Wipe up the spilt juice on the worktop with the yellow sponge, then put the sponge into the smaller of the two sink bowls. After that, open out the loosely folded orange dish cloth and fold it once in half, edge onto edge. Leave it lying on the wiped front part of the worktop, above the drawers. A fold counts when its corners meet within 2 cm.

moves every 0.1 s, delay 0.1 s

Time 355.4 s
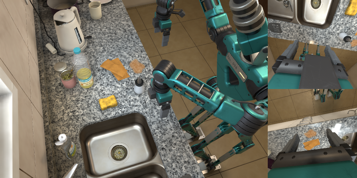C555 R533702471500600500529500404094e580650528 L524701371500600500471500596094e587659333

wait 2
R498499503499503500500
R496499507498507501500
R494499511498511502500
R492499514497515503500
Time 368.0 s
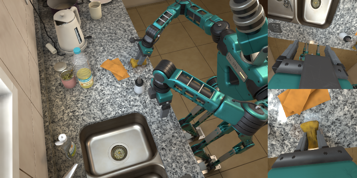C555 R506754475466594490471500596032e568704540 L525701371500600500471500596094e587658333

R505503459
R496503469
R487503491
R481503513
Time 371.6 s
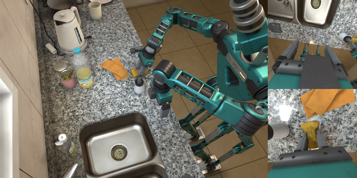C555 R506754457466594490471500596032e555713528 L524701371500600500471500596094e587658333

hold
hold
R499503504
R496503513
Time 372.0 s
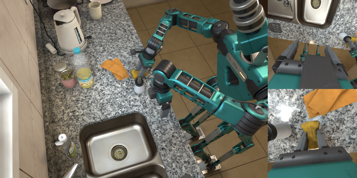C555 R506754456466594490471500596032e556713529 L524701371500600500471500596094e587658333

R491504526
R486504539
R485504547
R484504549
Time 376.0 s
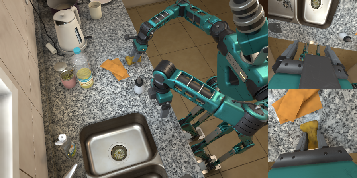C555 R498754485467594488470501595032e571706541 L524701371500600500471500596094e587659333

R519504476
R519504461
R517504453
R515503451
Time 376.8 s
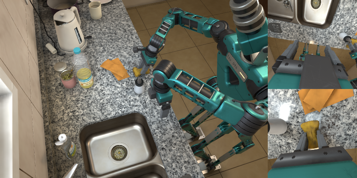C555 R509754459466594490471500596032e558716530 L525701371500600500471500596094e587658333

R482503525
R483504540
R484504547
R485504550
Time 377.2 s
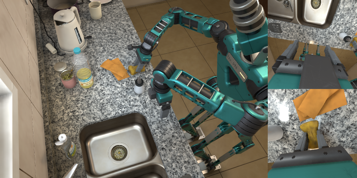C555 R501754470467594489470501595032e564712536 L525701370500600500471500596094e587659333

R492504545
R502504537
R510504519
R514504495
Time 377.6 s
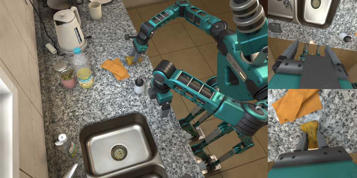C555 R499754486466594489470501596032e572706542 L525701371500600500471500596094e587659333

R514504474
R511504459
R508503451
R507503449
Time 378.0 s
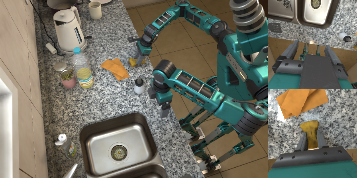C555 R504754474466594490471500596032e565712537 L525701371500600500471500596094e587659333

R506503455
R505503465
R504504477
R502503489
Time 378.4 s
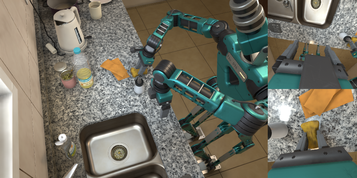C555 R506754457466594490471500596032e556718527 L524701371500600500471500596094e587658333

R501503496
hold
hold
R499498498
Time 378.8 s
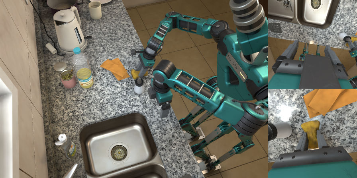C555 R507754456466594490471500596032e556718527 L524701371500600500471500596094e587659333

R497491499
R492480499
R488469499
R482468495
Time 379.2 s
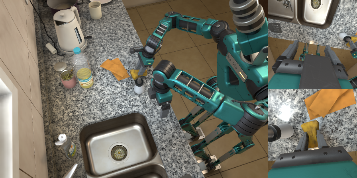C555 R504747456467594490470500596031e553716524 L524701371500600500471500596094e587659333

R474473490500499500500
R466484481500497500500
R461493474500496501500
R461499467500496501500
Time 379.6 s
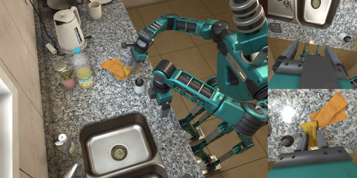C555 R494738451468594489468501595031e546714516 L524701371500600500471500596094e587658333

R465501462499496501500
R474503457499495501500
R483504452500495502500
R491504449500495502500
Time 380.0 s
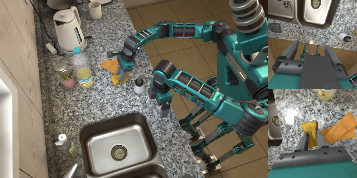C555 R479738434469594486462501592031e537713497 L524701371500600500471500596094e587658333

R498505447499495501500
R501505447499495501500
R502506446500495501500
R501505447500495501500
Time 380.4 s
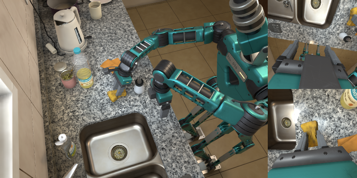C555 R477740411469594483455501589031e534711479 L524701371500600500471500596094e587658333

R501505448499495501500
R502506449499496501500
R503511450499496501500
R504521458499497501500
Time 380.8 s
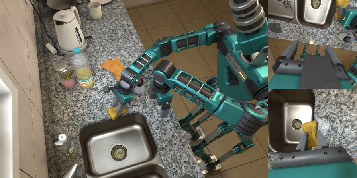C555 R478743388470593481449501586031e536708458 L524701371500600500471500596094e587658333

R505532468500498501500
R506542477
R508548483
R508551488
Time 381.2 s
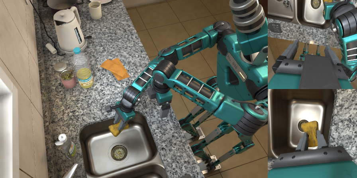C555 R481758372470593480446501584031e543712441 L524701371500600500471500596094e587659333

R507549492
R505541496
R504533499
R503525500
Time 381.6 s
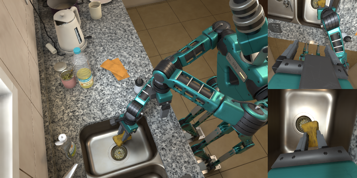C555 R484777369470593480446501584031e547717437 L524701371500600500471500596094e587659333

R501519501
R500515500
R500512500
R500506500
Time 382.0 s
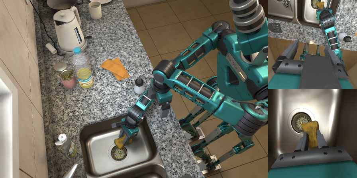C555 R484786369469593479446501584031e551720432 L524701371500600500471500596094e587658333

hold
hold
R501502500
hold
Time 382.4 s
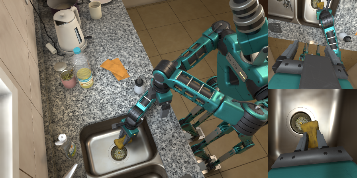C555 R484787369469593479446501584032e551720432 L524701371500600500471500596094e587659333

hold
R500502500500500500536
hold
hold
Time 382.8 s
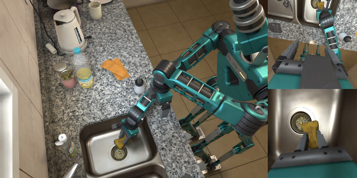C555 R484787369469593479446501584037e551720432 L524701371500600500471500596094e587659333

hold
hold
hold
hold
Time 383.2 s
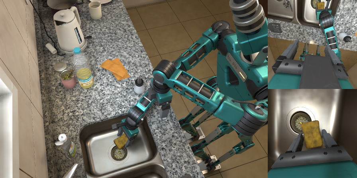C555 R484788369469593479446501584068e551720432 L524701371500600500471500596094e587659333

hold
R500494500
R499487500
R497476501
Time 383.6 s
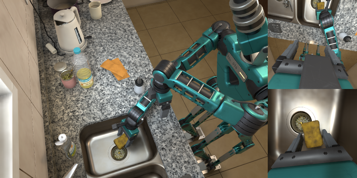C555 R484786369469593479446501584068e550720434 L524701371500600500471500596094e587659333

R497465501500500500497
R495456503
R494451506500500500484
R493449510e488484514
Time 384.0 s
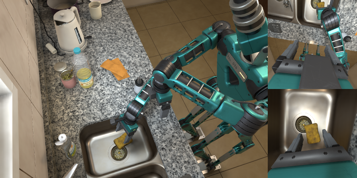C555 R482769370469593479446500584061e544714441 L524701371500600500471500596094e587659333

R492451515500500499483
R491455521500503499500
R491461528499506498496
R491472538499512496500
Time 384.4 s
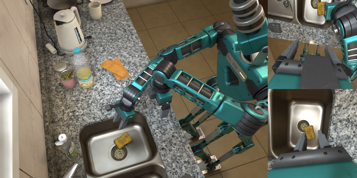C555 R479748378469593480448501586039e538707449 L524701371500600500471500596094e587659333

R491483547499517495500
R492490551498520495500
R493493552498522494500
R493495553498523494497
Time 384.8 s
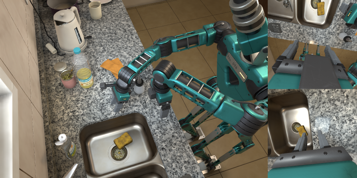C555 R475740399471595485473507596039e534707465 L524701371500600500471500596094e587659333

R493495553498523494500
R494495552499523494500
R496495552499523494500
R500497553498525493500
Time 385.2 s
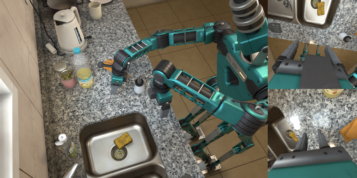C555 R472738419475596491505510599036e533708476 L524701371500600500471500596094e587659333

R503499553497526493500e504507530
R507500552498528493500
R510501550498529492500e507502532
R512502548498529492500e509495536
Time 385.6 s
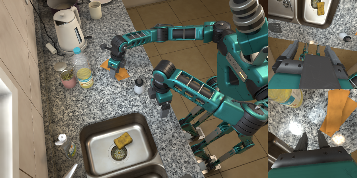C555 R473737443482598496545511589036e535710490 L524701371500600500471500596094e587659333

R514502546498529492500e511490538
R514502542498527493500e511489534
R512503536498524494500e511492528
R509502526498517495500e508494519
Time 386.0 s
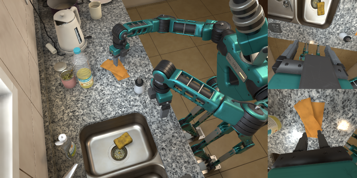C555 R480738466494600498582506557036e541706509 L524701371500600500471500596094e587658333

R505501515499510497500e505496511
R502500506e502499504
R501500502
hold
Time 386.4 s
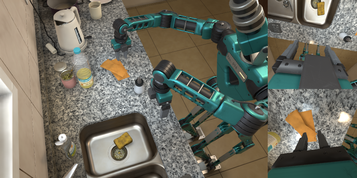C555 R482739471497600497589504545036e542705512 L524701371500600500471500596094e587659333

hold
R499504501500500500496
R499510502500500500487
R498518505500499500500
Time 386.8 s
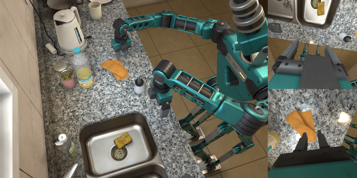C555 R482740472497600498589504545032e542706512 L524701371500600500471500596094e587659333

R497524506500498500493
R498524505
R499520504
R500517502
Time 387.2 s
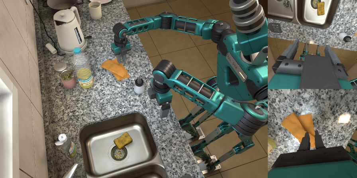C555 R481749474497600498588504547020e543709513 L524701371500600500471500596094e587659333

R500515501
R500513500
R500510500
R500506500
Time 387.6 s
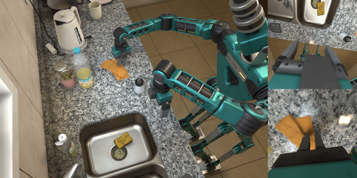C555 R481756474497600498588504547020e544711514 L524701371500600500471500596094e587659333

hold
hold
hold
hold
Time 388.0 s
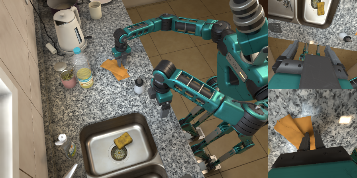C555 R481757474497600497588504547020e544712514 L524701371500600500471500596094e587659333

R500502500
R500503500
hold
hold
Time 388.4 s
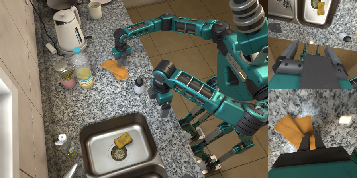C555 R481757474497600497588504547020e544712514 L525701371500600500471500596094e587659333

hold
hold
R500503500500500500480
hold
